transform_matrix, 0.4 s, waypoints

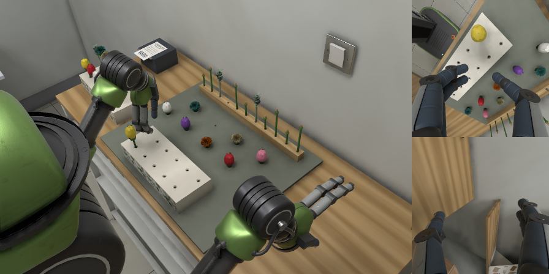R 522 -258 234, 88 -6 -47, 47 5 88, 126, tips 0 -75 146, 12 74 147, -12 74 147. L 434 287 178, 0 0 -100, 82 58 0, 43, tips 0 30 146, 12 -30 146, -12 -29 146. Base. Camera 103 -487 909, 39 59 -70, 78 -62 -8
right matrix: 0.035 0.470 0.882 0.522 0.997 0.045 -0.064 -0.258 -0.070 0.882 -0.467 0.234; gripper: 0.126; thumb: 0.000 -0.075 0.146; index: 0.012 0.074 0.147; middle: -0.012 0.074 0.147
left matrix: -0.578 0.816 -0.003 0.434 0.816 0.578 0.005 0.287 0.006 0.000 -1.000 0.178; gripper: 0.043; thumb: 0.000 0.030 0.146; index: 0.012 -0.030 0.146; middle: -0.012 -0.029 0.146
base: 0.000 0.000 0.000

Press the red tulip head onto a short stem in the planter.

right matrix: 0.035 0.469 0.882 0.521 0.997 0.045 -0.063 -0.258 -0.070 0.882 -0.466 0.234
left matrix: -0.578 0.816 -0.001 0.536 0.816 0.578 0.001 0.175 0.002 0.000 -1.000 0.115; thumb: 0.000 0.030 0.145
